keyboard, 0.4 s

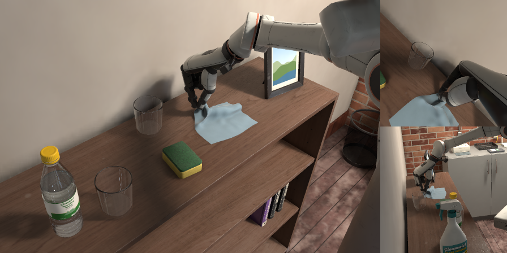R 41 634 919, -3 100 2, -84 -4 55, 0, tips 19 58 177, 24 73 179, 9 64 89, -15 61 79, -31 60 72. Camera 1631, 2 62 79, 100 -3 0

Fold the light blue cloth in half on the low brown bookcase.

> d33 s2 i3 q9 j4
